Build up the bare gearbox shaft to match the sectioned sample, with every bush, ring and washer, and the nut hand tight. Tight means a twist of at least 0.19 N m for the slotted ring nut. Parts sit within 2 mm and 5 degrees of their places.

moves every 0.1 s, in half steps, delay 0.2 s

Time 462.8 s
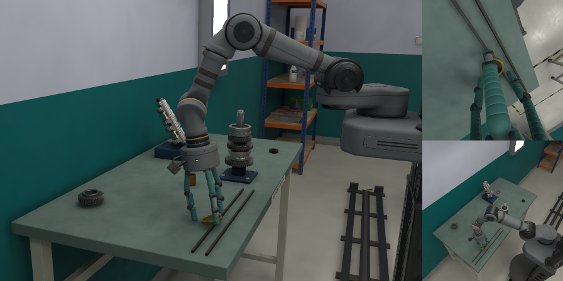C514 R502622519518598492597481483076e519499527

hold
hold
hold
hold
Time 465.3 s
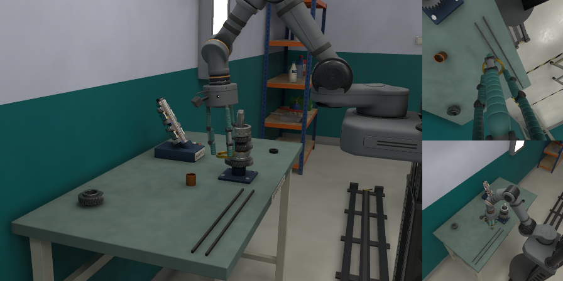C514 R513585560510599495598489482056e543469551

R522440589502500504500
R523442587502500504500
R523442587504500505500
R523442587504500505500
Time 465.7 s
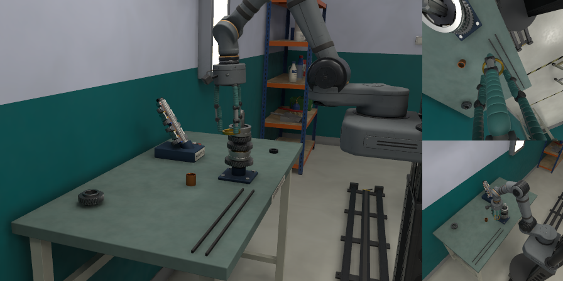C514 R519571579506600497598493482056e555463559

R523446587502500504500
R523452585502500504500
R520468578502500504500
R518484568502500504500
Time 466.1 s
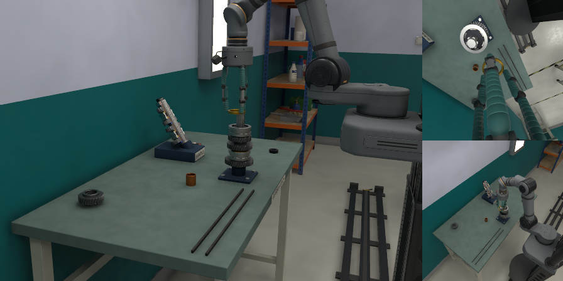C514 R524559598502600499598498482056e564460566

R515504557
R512518546
R507522527
R504518509
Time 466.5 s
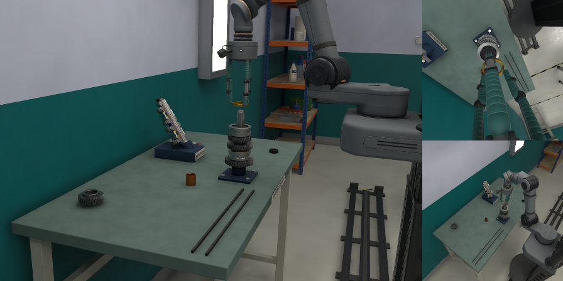C514 R528557613500600500598500482056e567460574

R501510498
hold
hold
hold
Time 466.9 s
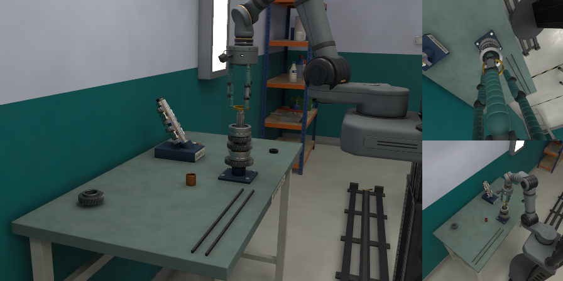C514 R528560615500600500598500482056e566461577

R500522500
R500544500
R500556500
R500556500
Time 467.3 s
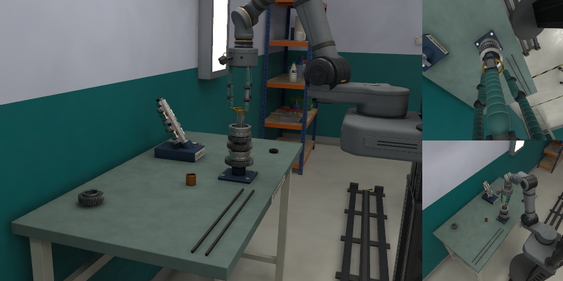C514 R528563615500600500598500482056e565461578

R500544500
R500530500
R500518500
R500512500
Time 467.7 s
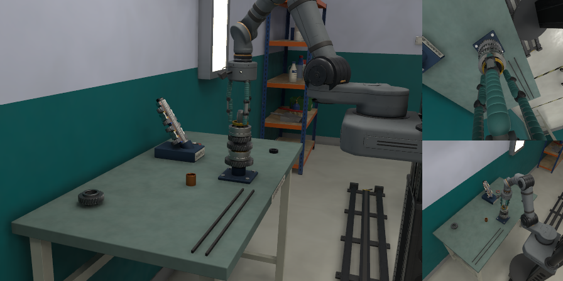C514 R528574615500600500598500482056e561464581

hold
hold
hold
R500502500500500500515
hold
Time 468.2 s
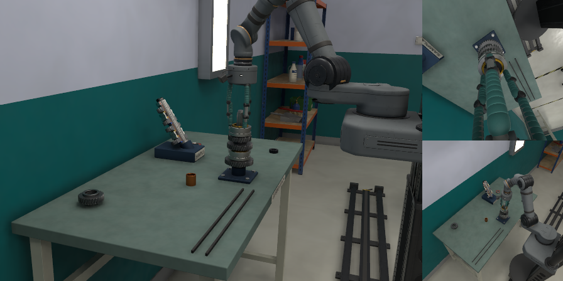C514 R528576615500600500598500482056e560465582

hold
hold
hold
hold
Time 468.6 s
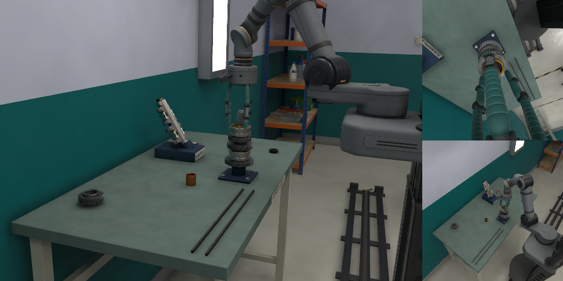C514 R528577615500600500598500482070e560465582

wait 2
R500478500500500500482
R502456501
R502440501
R498434499
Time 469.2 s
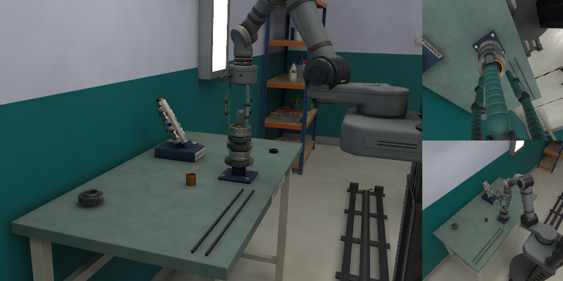C514 R528575615500600500598500482069e561464582

R485442494
R470456485
R446476473
R429494463
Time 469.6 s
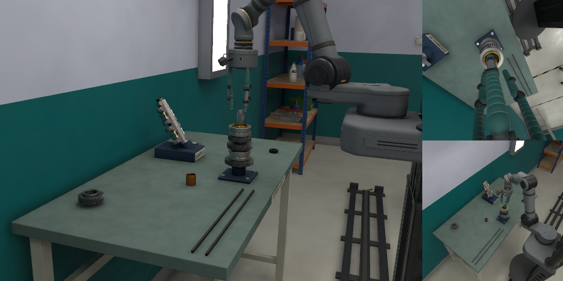C514 R527562614499600500598501482053e565461577

R424522460
R424548463
R433570468
R443582471
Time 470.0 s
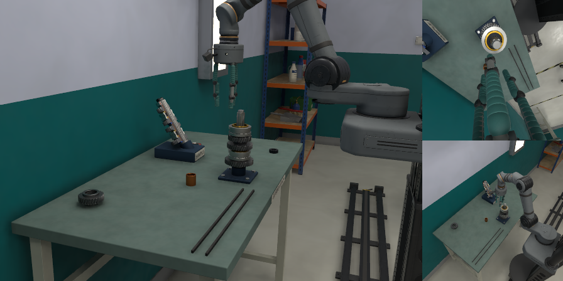C514 R514560607500600500598500482053e557464575

R450588474
R455592478
R455594481
R459594483
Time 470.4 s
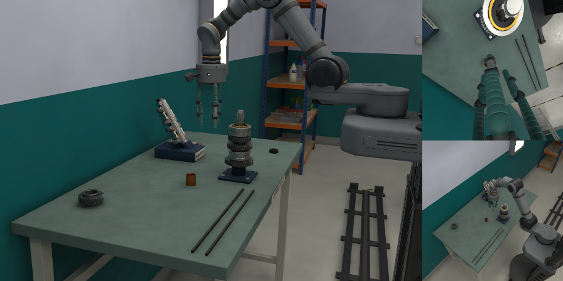C514 R501577601501600500598499482053e543473575

R462588482
R466578483
R473564487
R478550490
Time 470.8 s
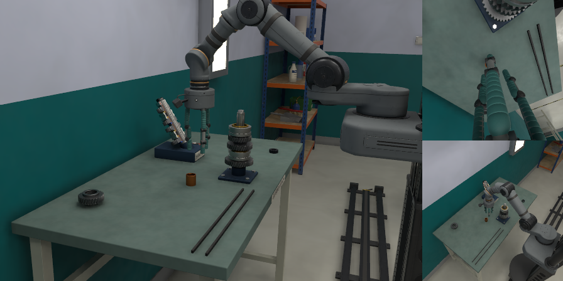C514 R492597596501600500598499482053e531485576

R485534494
R490520497
R496510500
hold
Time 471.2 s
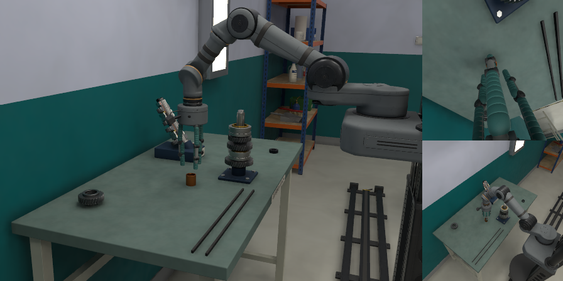C514 R487609594500600500598500482053e525494576

R500500500
hold
R500502500
R500512500
R499524502
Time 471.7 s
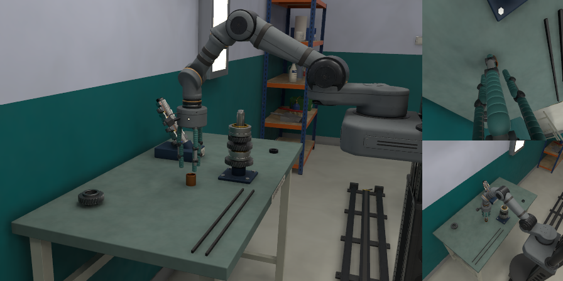C514 R486610594500600500598500482053e525495576

R499530502
R498528499
R499520497
R500512500
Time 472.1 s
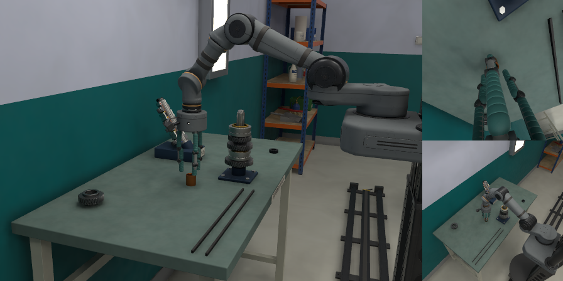C514 R486614594500600500598500482053e523498577

hold
R499502502
R500500500
R501500498500500500473
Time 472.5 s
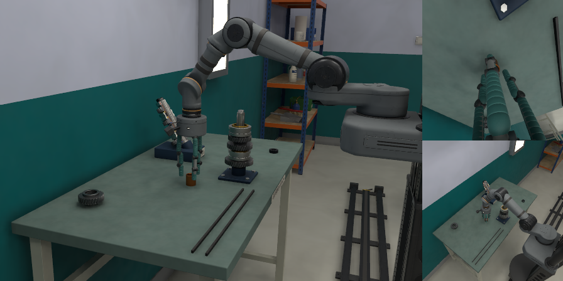C514 R486617594500600500598500482053e522500577

hold
R500500500
hold
hold
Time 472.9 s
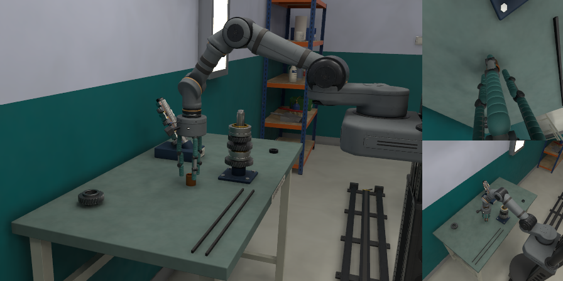C514 R486617594500600500598500482047e522500577

hold
hold
hold
R500500500500500500490
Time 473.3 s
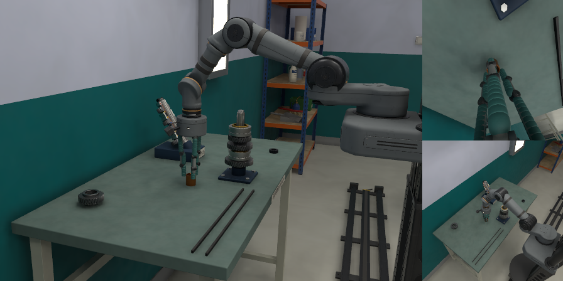C514 R486617594500600500598500482034e522500577

hold
hold
hold
hold
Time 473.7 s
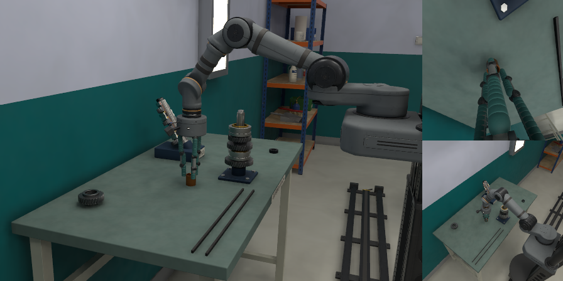C514 R486617594500600500598500482033e523500577

R502478501
R505452503
R517426510
R532410516
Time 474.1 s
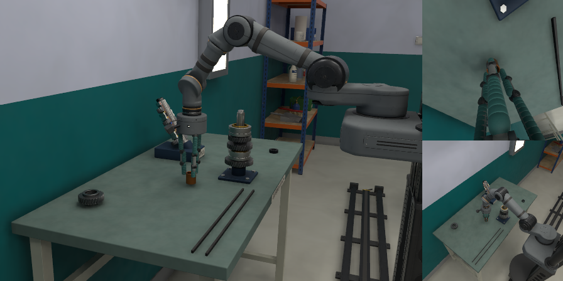C514 R486614594500600500598501482033e523499577

R541404521
R547404523
R551404525
R552404526
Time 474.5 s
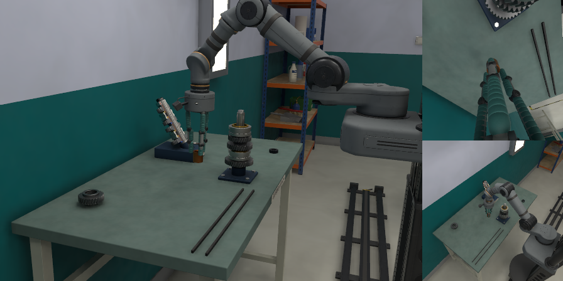C514 R493595597499600500598501482033e532484576

R551404525
R551406525
R552406526
R554408527
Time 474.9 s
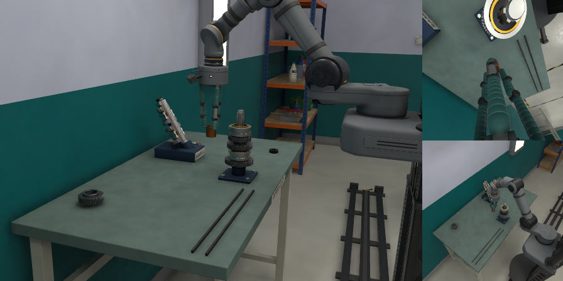C514 R504574603499600500598501482033e546471576

R554416527
R554428527
R551450527
R550474526
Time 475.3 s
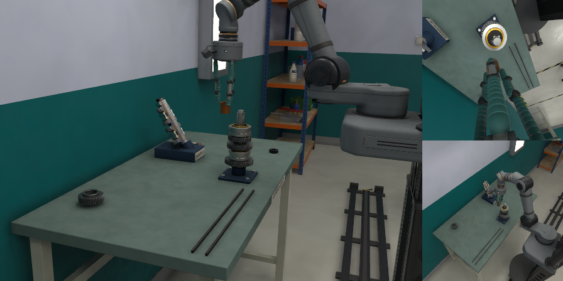C514 R516555609499600500598501482033e559463574

R547498523
R541516521
R525522512
R509518505
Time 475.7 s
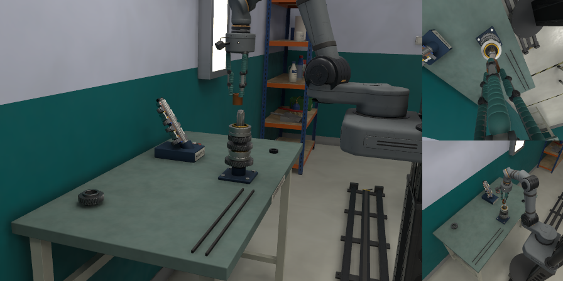C514 R526551614499600500598501482033e567460575

R500510500
hold
hold
hold
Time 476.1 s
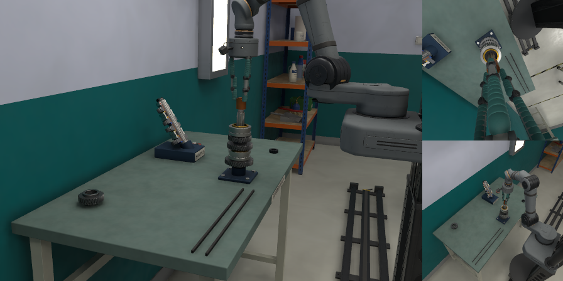C514 R528554615500600500598500482033e568460576

R494506499502500489500
R489514498505500480500
R489518498505500484500
R495516497501500494500
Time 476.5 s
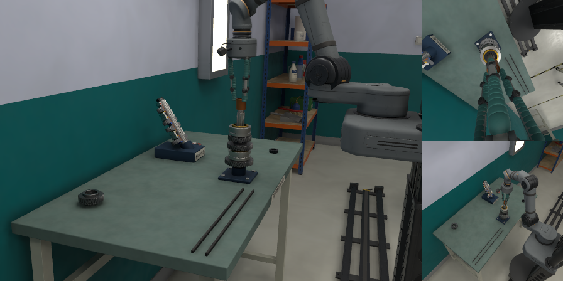C514 R528555615505600501598495482033e566460577

R503508499
hold
R503500502
R505500503
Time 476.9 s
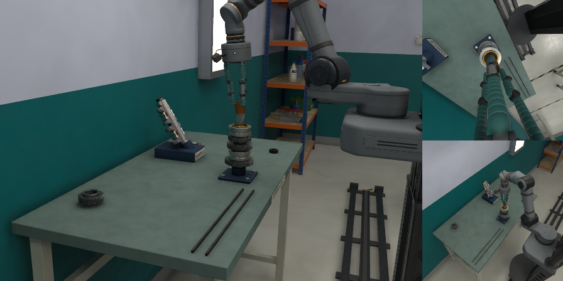C514 R527558615510599502598490482033e561463578

R506500501
R506500501
R504504500500500504500
R504506500499500509500
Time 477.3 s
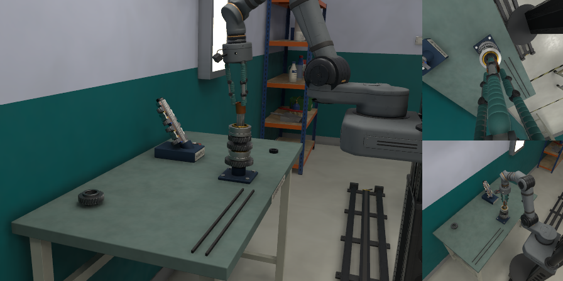C514 R528558615510600502598491482033e562462578

hold
hold
hold
R500502500499500506500
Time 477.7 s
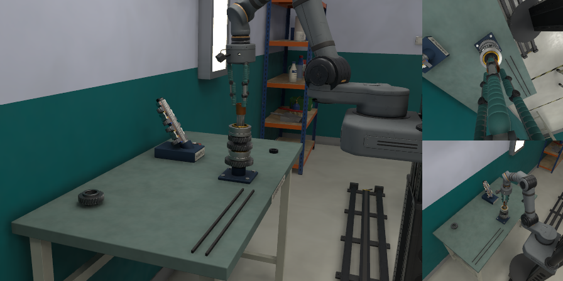C514 R528559615505600502598496482033e564461577

R502508501497500512500
R503520499
R501534498
R498544499
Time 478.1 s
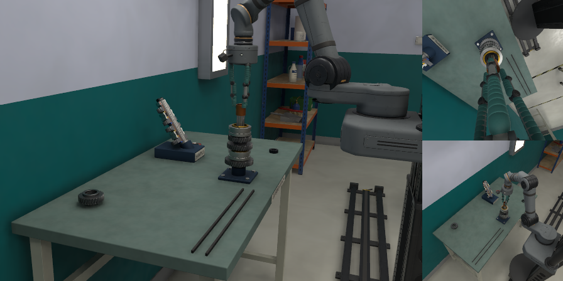C514 R529560615500600501598501482033e566461577

R498542499
R500530500
R500518500499500502515
R500508500
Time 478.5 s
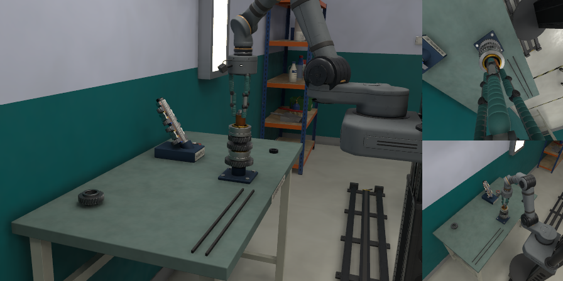C514 R528569615500600500598500482033e563462580

R500502500
hold
hold
hold
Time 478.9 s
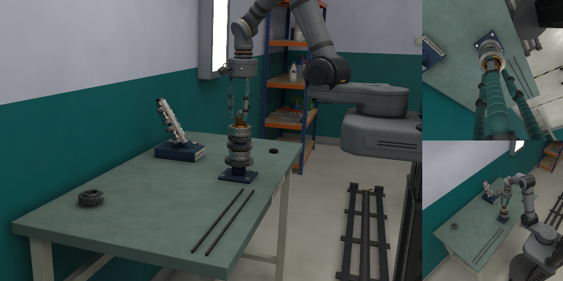C514 R528571615500600500598500482048e563463581

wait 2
R500478500
R498456499501500503483
R491448495501498505500
R479452488500498507500
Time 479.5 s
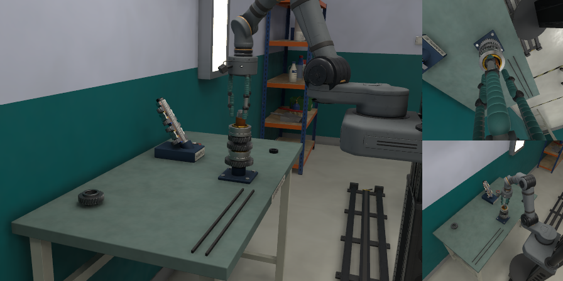C514 R528567615499600500598501482048e563462580

R451466472499498509500
R425482459500498512500
R412502449500498516500
R406516446501496519500
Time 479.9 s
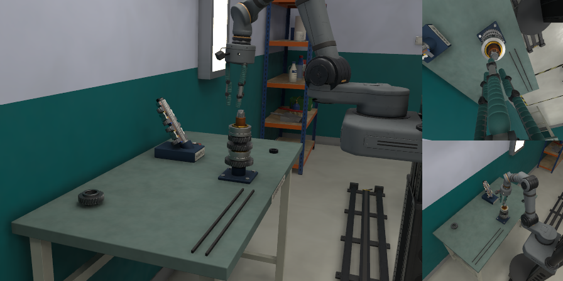C514 R521558611493600501598507484031e566460575

R408528447501496522500
R407538449502498524500
R409544450501498526500
R409544450501496526500
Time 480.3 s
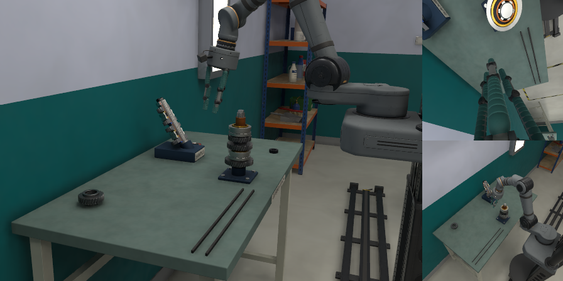C514 R501563599479598501597521486031e560462570

R409544450501496526500
R411546451503496527500
R421542457504496525500e456526484
R433536464501498522500e458530476
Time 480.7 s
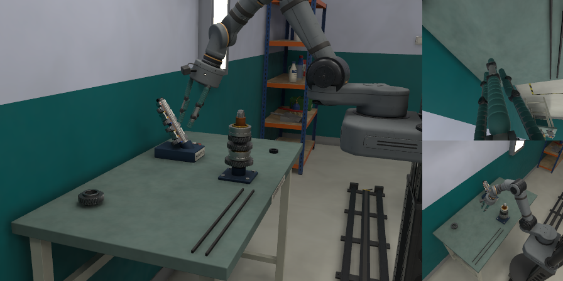C514 R480573587462592500592538489031e550466567

R435532465501498522500e461538468
R429534463503498523500
R423538462506500522500
R418542457505498524500
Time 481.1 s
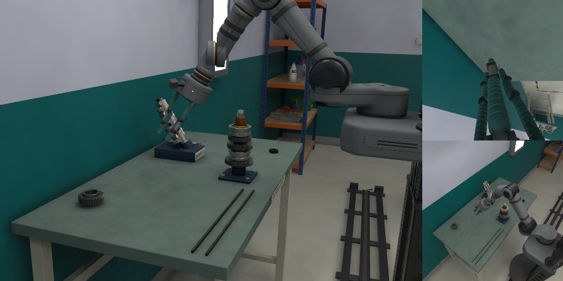C514 R465581578448585500585552491031e541473562

R415542455504498525500
R415542455504500525500
R414544453507500525500
R414546453507498525500
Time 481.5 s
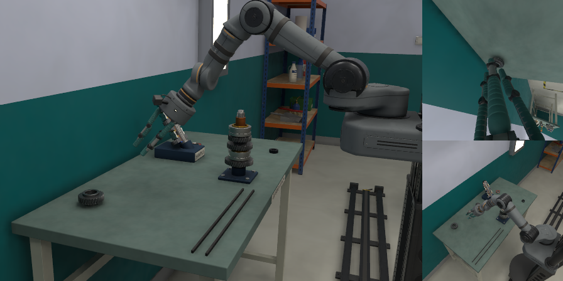C514 R446590568434575500575566494031e533490552

R416544454505498524500
R420542458502500520500
R428540461504500516500
R439534469504500514500
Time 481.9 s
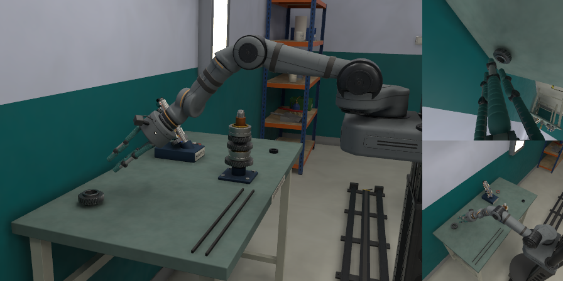C514 R428600557423564501564577497031e528513543

R452526475503500511500
R470518485502502508500
R482512492
R493506496501500503500
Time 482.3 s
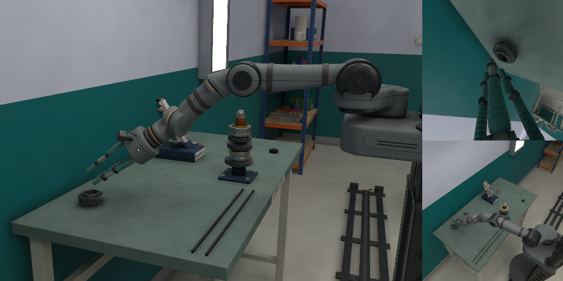C514 R415607550418557501557582498031e524530537

hold
hold
hold
hold
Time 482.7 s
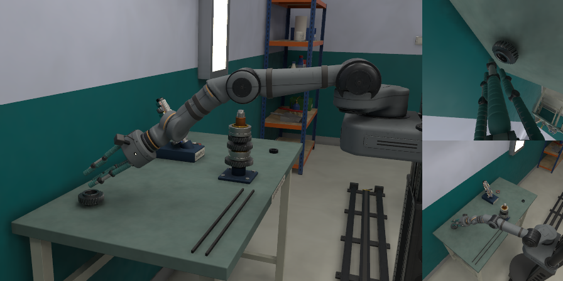C514 R414608550417556502556583499031e523535536

Re506512497
R499500502
Re512520495
hold
Re509520496
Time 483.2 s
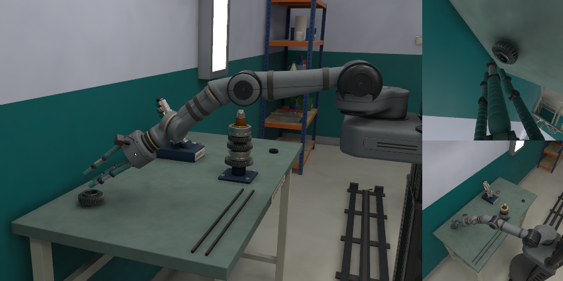C514 R414608550417556502556583499031e524536536

Re509526496
hold
Re506520497
Re509526496
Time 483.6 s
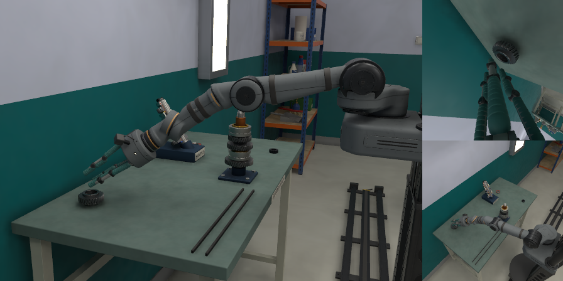C514 R414608550417556502556583499031e526541535

Re512526495
Re512526495
R498502499e508530498
R487508499
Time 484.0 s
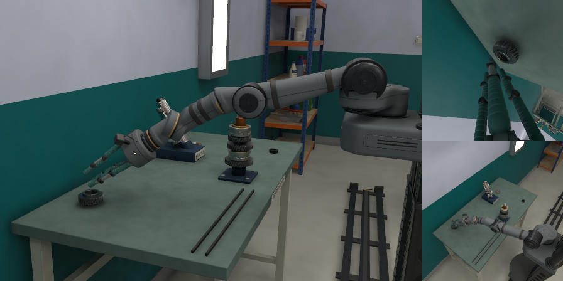C514 R414608550417556502556583499031e528545534

R473520503
R464528502
R460528502
R469520501
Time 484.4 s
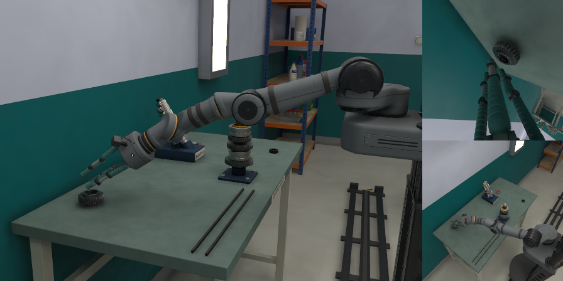C514 R411610550417556502556583499031e526550535

R483512502
R498506499
R513502498499500497500
R526500499501500491500
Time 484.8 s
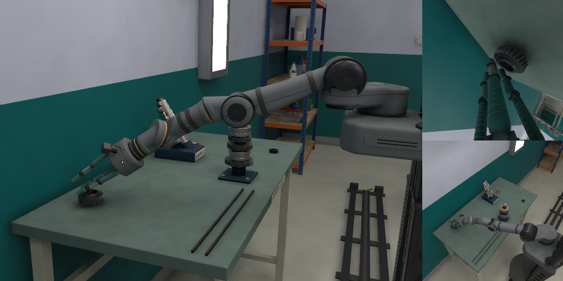C514 R404614550417556502556583498031e520552539

R535500499499500486500
R548502500500500477500
R558504499499500469500
R566506497498500467500
